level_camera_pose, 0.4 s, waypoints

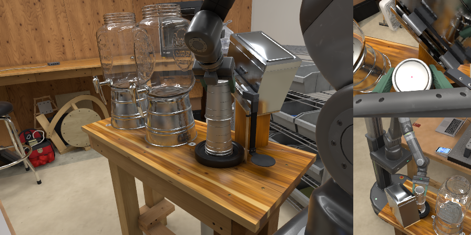R 126 175 725, 28 74 60, 90 0 -43, 72. Camera 410, -2 35 94, 100 6 0
R532544431528574560590500457072

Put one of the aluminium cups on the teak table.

R526532418528575560590500457071
